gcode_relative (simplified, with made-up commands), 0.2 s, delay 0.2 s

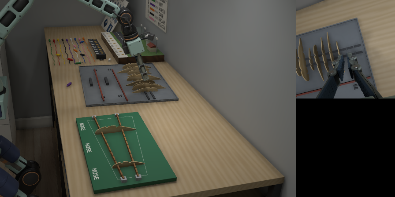R 686 5 951, 33 -2 -94, -5 -100 0, 11. Base. Camera 250 -1455 1537, 27 87 -42, 96 -28 3

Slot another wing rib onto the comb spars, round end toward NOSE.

G91 G1 X5.5 Y13.9 Z-12.5
